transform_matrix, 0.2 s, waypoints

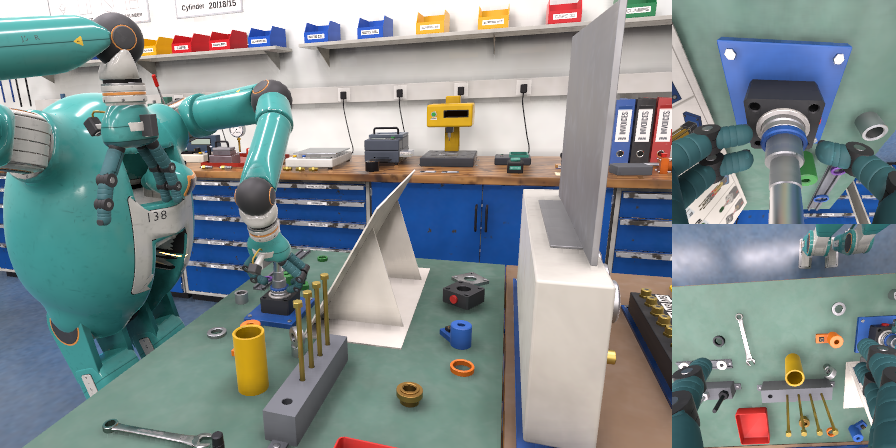R 325 -273 307, 0 0 -100, -1 100 0, 126, tips 0 -74 146, 12 72 147, -12 72 147. L 401 8 63, -5 38 -92, -100 -2 5, 48, tips 0 33 130, 12 -32 131, -12 -32 131. Base. Camera 856 -838 457, -34 90 -26, 94 34 -4
right matrix: -1.000 -0.009 -0.002 0.325 -0.009 1.000 0.000 -0.273 0.002 0.000 -1.000 0.307; gripper: 0.126; thumb: 0.000 -0.074 0.146; index: 0.012 0.072 0.147; middle: -0.012 0.072 0.147
left matrix: -0.001 -0.999 -0.049 0.401 -0.925 -0.018 0.379 0.008 -0.379 0.045 -0.924 0.063; gripper: 0.048; thumb: 0.000 0.033 0.130; index: 0.012 -0.032 0.131; middle: -0.012 -0.032 0.131
base: 0.000 0.000 0.000

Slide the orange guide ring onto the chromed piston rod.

right matrix: -1.000 -0.009 -0.002 0.325 -0.009 1.000 0.000 -0.274 0.002 0.000 -1.000 0.307; gripper: 0.107; thumb: 0.000 -0.062 0.145; index: 0.012 0.062 0.147; middle: -0.012 0.062 0.147
left matrix: -0.002 -1.000 -0.007 0.401 -0.922 -0.001 0.387 -0.007 -0.387 0.007 -0.922 0.074; thumb: 0.000 0.034 0.130; index: 0.012 -0.033 0.130; middle: -0.012 -0.031 0.131
